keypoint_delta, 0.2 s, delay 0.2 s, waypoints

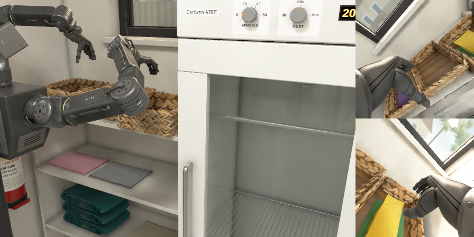R -131 272 1374, 21 94 27, 59 -34 73, 53, tips 12 7 104, 17 72 105, 3 72 105, -11 72 102, -23 75 92. L -397 212 1447, 0 100 0, -48 0 -88, 81, tips 13 10 103, 18 -89 104, 3 -90 105, -11 -90 102, -24 -88 86. Camera 1685, 0 32 95, 100 1 0

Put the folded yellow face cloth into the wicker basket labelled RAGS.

done
